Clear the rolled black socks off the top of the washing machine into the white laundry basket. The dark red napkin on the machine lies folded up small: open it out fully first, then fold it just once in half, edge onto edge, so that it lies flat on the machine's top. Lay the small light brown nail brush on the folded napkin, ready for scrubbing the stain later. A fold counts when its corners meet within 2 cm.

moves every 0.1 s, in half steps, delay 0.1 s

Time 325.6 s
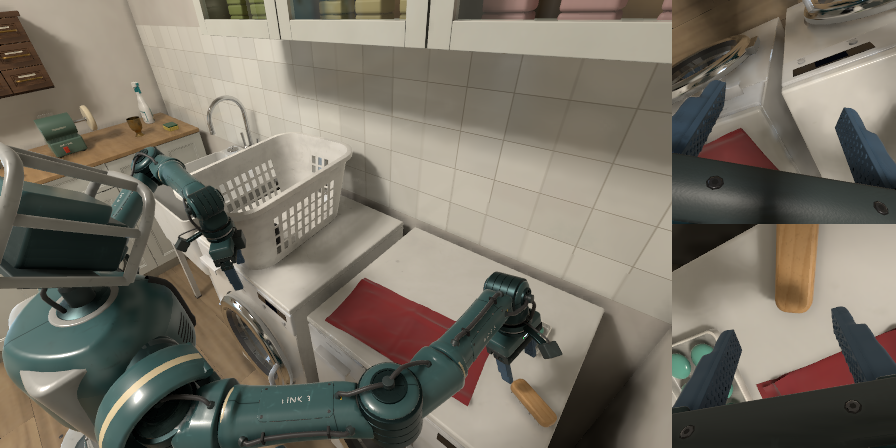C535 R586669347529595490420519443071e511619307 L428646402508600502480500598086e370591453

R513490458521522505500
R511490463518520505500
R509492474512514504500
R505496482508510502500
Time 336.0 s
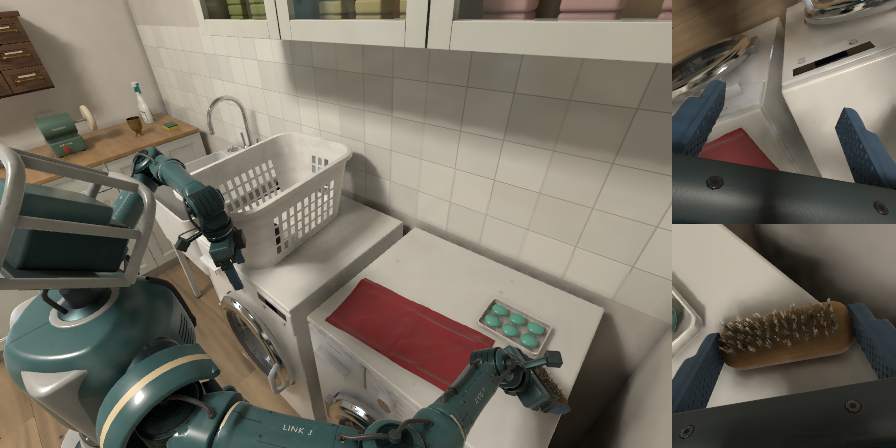C535 R604686347575565515520500402095e510628291 L429646402508600502480500598086e370592453

R457476507496510519500
R446476510496514527500
R438482515497516531500
R433488519498516533500
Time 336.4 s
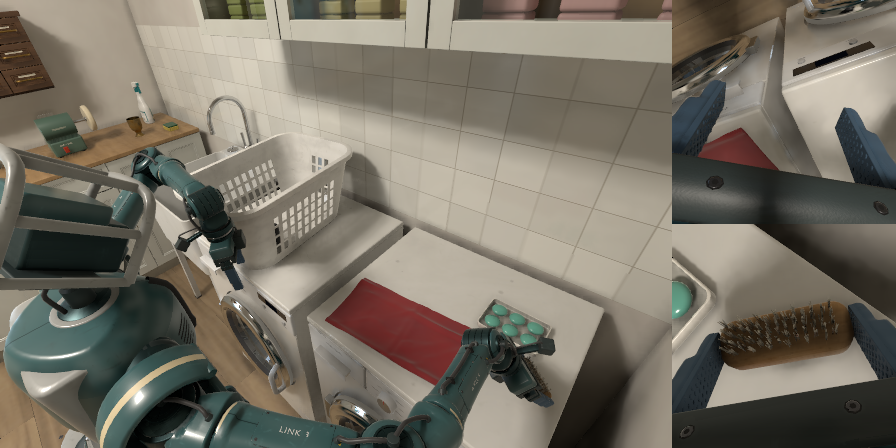C535 R594681349565576508512501401095e510624290 L428646402508600502480500598086e370592453

R432490524498516533500
R431492527497516536500e505482528
R432494531499518534500e506484534
R435496532501518533500e506484537
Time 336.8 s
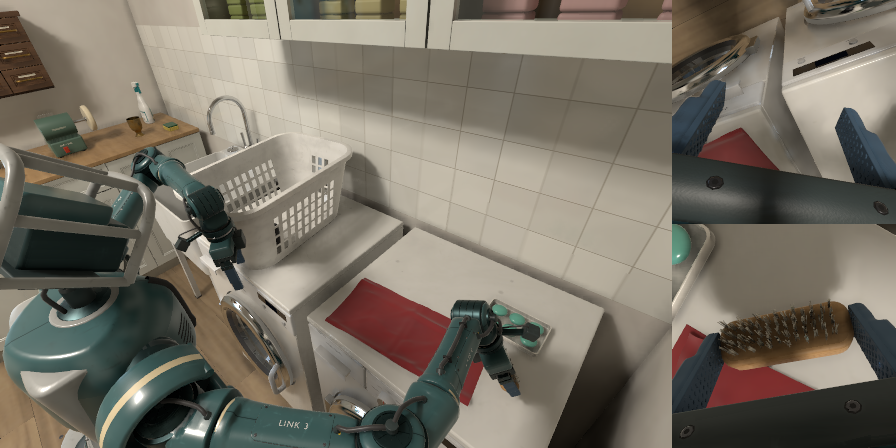C535 R580679354546589500500501400095e510621293 L428645402508600502480500598086e370591453

R435498536502518535500e503490537
R438496537502516535500
R440498540503516534500
R440500540505518533500
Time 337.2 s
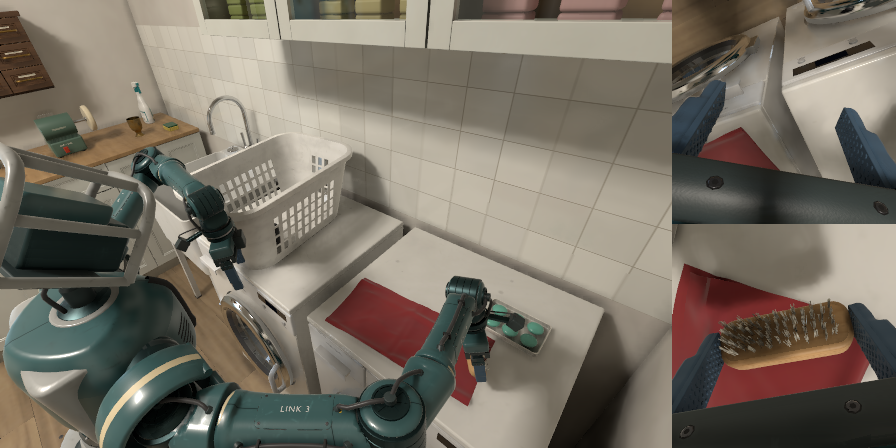C535 R567678361523597498487501401095e511619301 L429646402508600502480500598086e370591453

R440500540505518533500
R441500542507516532500
R443500541510516532500
R445502540510518532500
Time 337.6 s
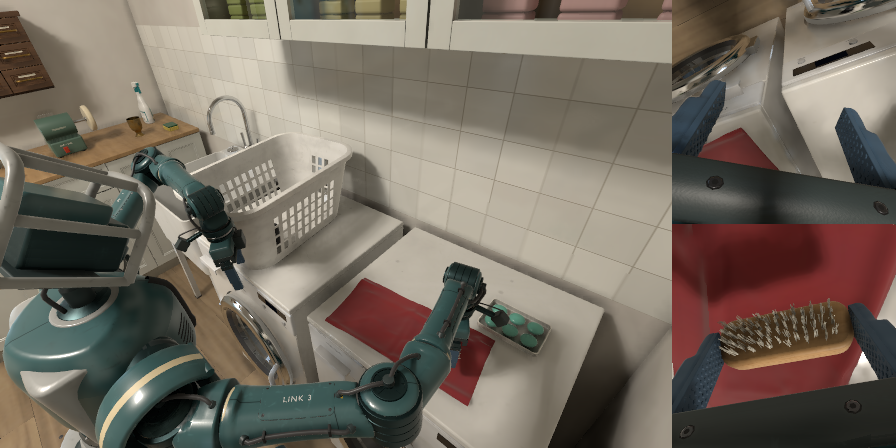C535 R555679370500600501474501403095e511620308 L428646402508600502480500598086e370591453

R446500541510518532500
R447500543510516532500
R449502542512516533500e500512514
R450504541514516532500e499512510
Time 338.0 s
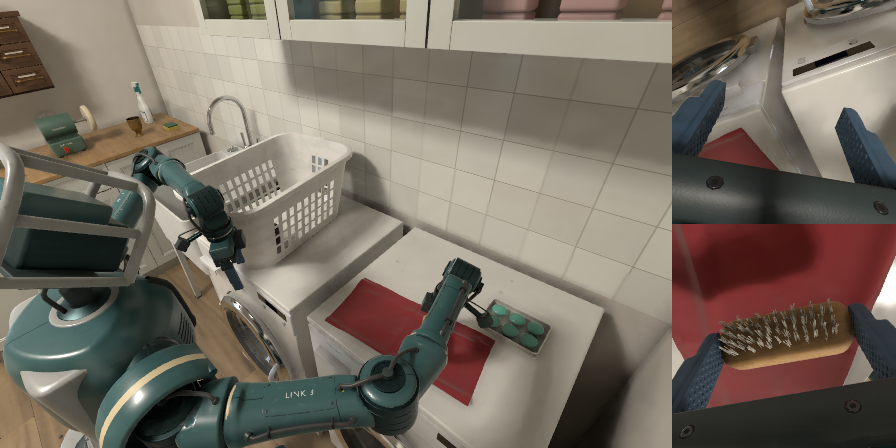C535 R543679379477597509462500407095e511623312 L428646402508600502480500598086e370591453

R452502540516516530500
R452506540516514530500
R455508540515514529500
R458512538513512527500
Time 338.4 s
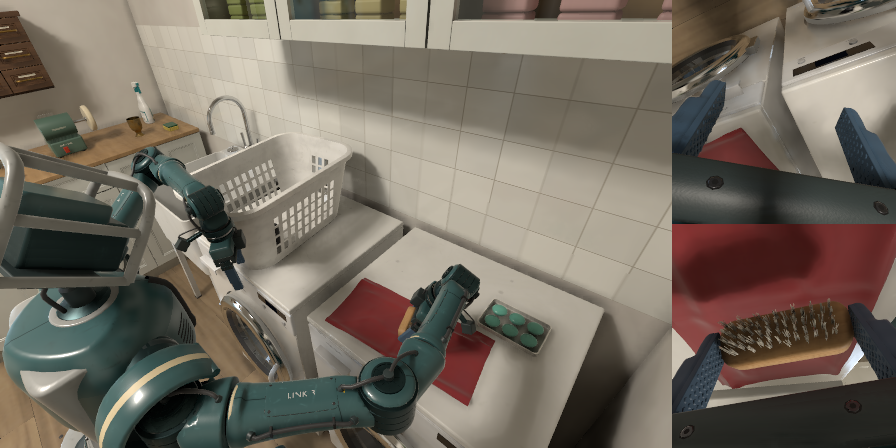C535 R533680387458588523452500412095e511626314 L428646402508600502480500598086e370591453

R465514533513508523500
R472516526511504519500
R479514519508502512500
R487510513504500507500
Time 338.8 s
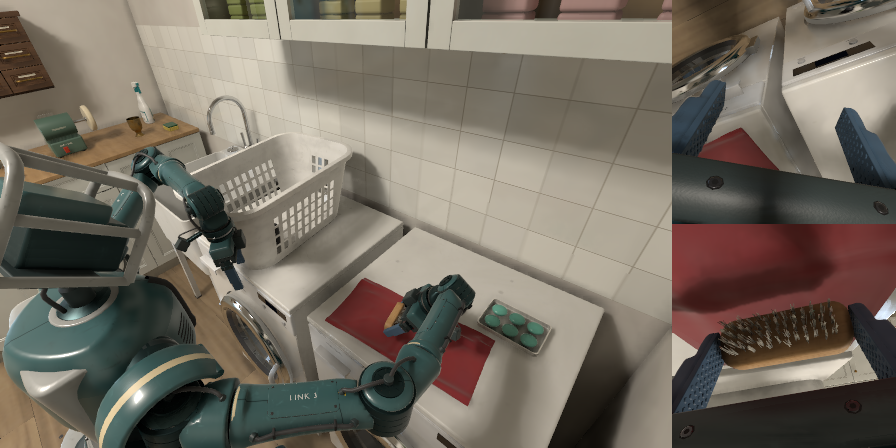C535 R526683393447578532448499415095e510632316 L429646402508600502480500598086e370591453

R494504506502500503500
R498502501
hold
hold
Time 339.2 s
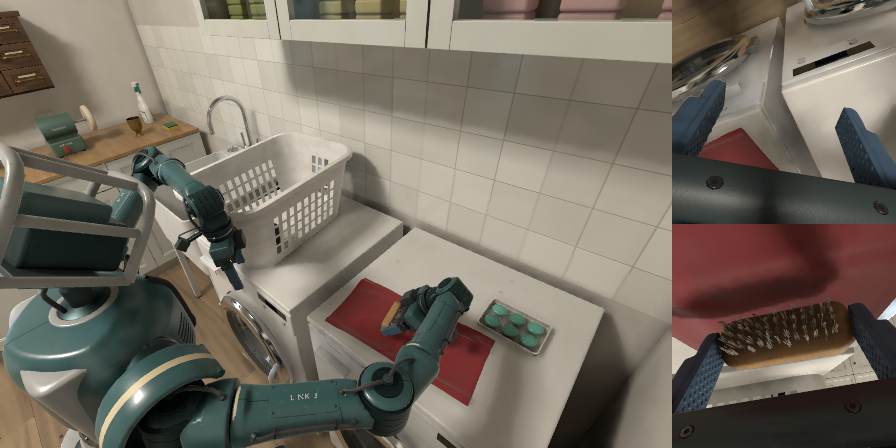C535 R525684395445577533448500415095e510634317 L428646402508600502480500598086e370591453

R500500500
R500502500
R500504500
R500506500
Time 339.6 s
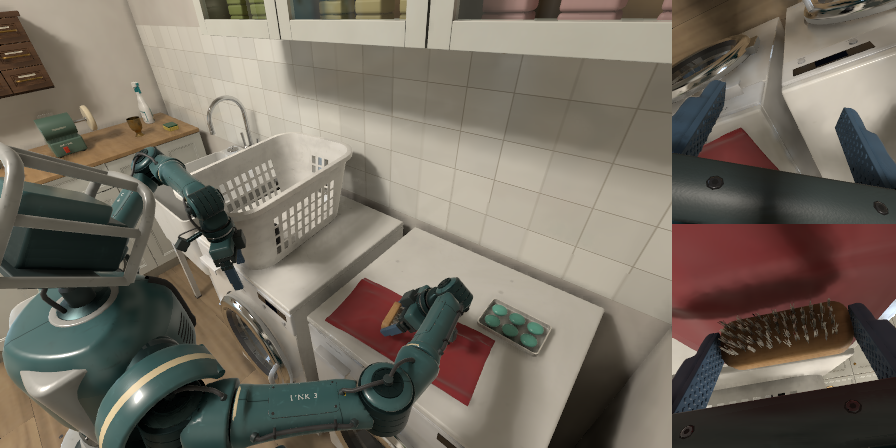C535 R525685395445577533448500415095e510634316 L428646402508600502480500598086e370591453

R500506500
R500506500
R500506500
R500506500
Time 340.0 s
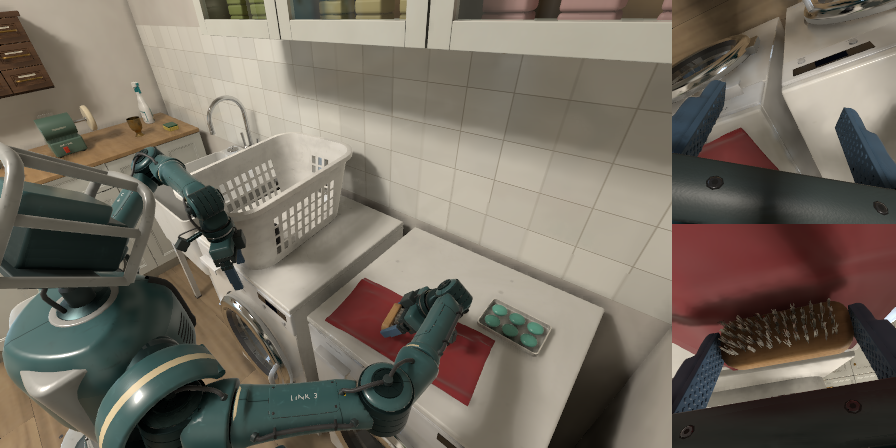C535 R525686395445577533448500415095e510635317 L428646402508600502480500598086e370591453

R500506500
R500506500
R500506500
R500500500
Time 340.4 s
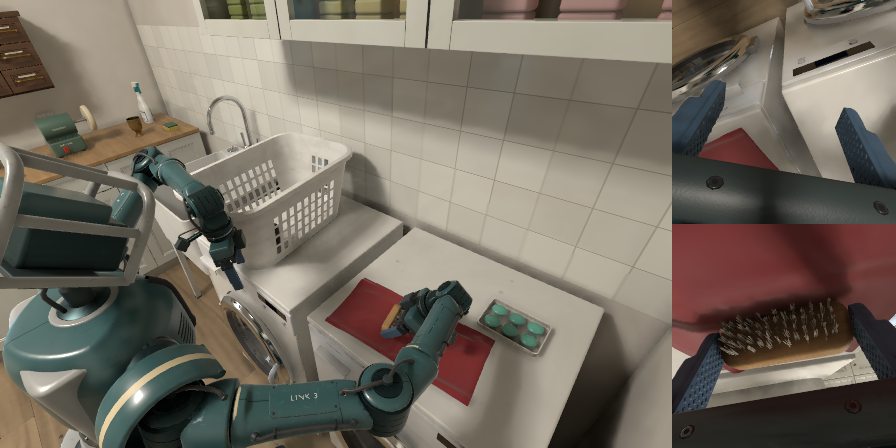C535 R525687395445577533448500415095e510635317 L428646402508600502480500598086e370591453

hold
hold
hold
hold
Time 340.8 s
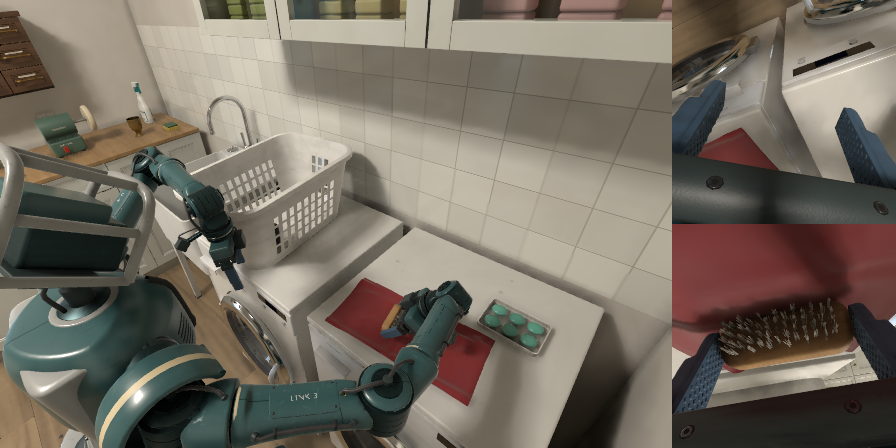C535 R525687395445577533448500415095e510635317 L428646402508600502480500598086e370591453

hold
R500500500500500500516
hold
hold
